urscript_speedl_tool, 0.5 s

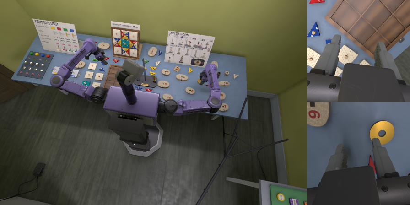R 427 1242 686, -7 100 1, 18 0 98, 44. L -422 1088 810, 24 97 9, 36 0 -93, 58. Base. Camera 1331, -1 93 36, 100 1 0

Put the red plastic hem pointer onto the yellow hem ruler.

speedl(in_tool([-0.188, 0.018, 0.021, 0.01, -0.04, -0.01]), a=5) # right
rq_move(135) # right
speedl(in_tool([0.000, 0.000, 0.000, 0.00, 0.00, 0.00]), a=5) # left
rq_move(97) # left
set_base([0.000, 0.000, 0.000])
